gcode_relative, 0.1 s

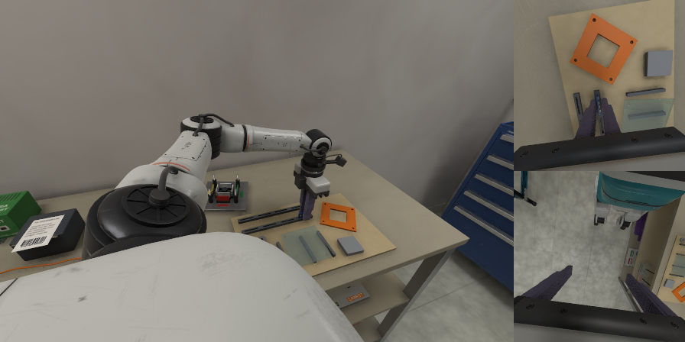R 371 -104 1205, 0 0 -100, 0 100 0, 128. L 431 524 883, 0 0 -100, -3 -100 0, 14. Base. Head 70 33. Camera 101 84 1393, 29 79 -54, 94 -34 0

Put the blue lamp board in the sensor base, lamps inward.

T2 G91 G1 X0.0 Y0.0 Z0.0 A0.0 B0.0 C0.0 S0.4
